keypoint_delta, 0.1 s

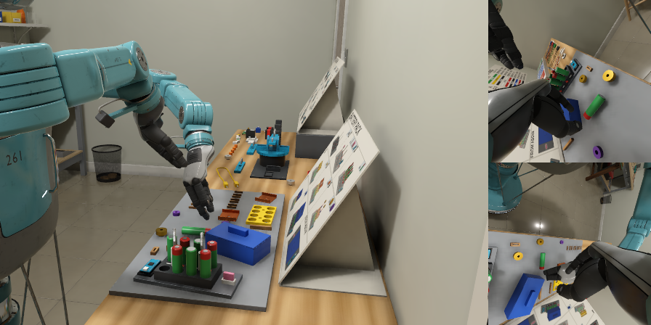R -125 247 833, 64 77 -3, -35 32 88, 15, tips 15 26 124, 16 67 125, 6 43 74. L -72 372 888, 34 94 -5, 15 1 99, 13, tips 15 -27 125, 15 -67 126, 6 -44 74. Camera 442, 1 28 96, 100 -2 0

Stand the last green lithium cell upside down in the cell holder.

R500500500502499496499502504t500500500i500500500m500500500 L496518494498500499500500508t500500500i500500500m500500500
